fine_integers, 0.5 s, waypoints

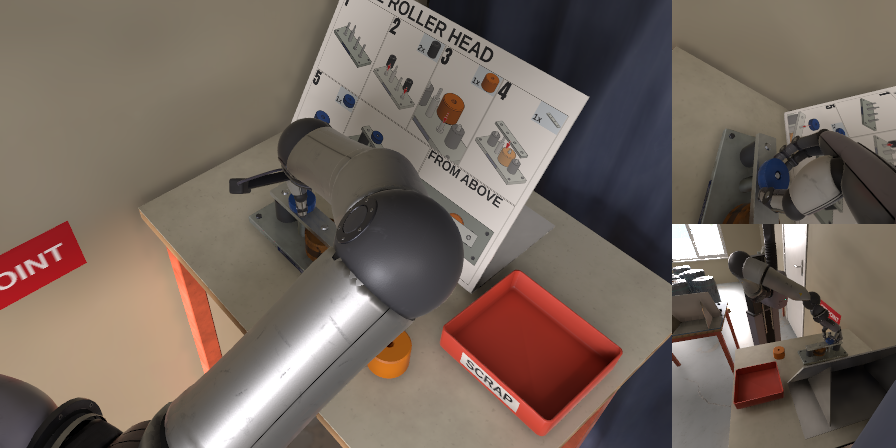R 539 -129 83, -1 0 -100, 94 34 -1, 30, tips 13 18 104, 20 61 105, 4 60 105, -8 34 52. Base. Camera -60 -356 747, 64 19 -75, 28 -96 0
53867,-12913,8331,-18015,-25719,104,2951,1318,1841,10426,2016,6083,10522,372,6020,10488,-846,3392,5227,0,0,0

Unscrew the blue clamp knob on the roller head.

54000,-13035,8414,-2383,-31339,45,1451,1707,5669,8551,1751,3739,9825,456,3951,9689,-845,3393,4892,3,24,7
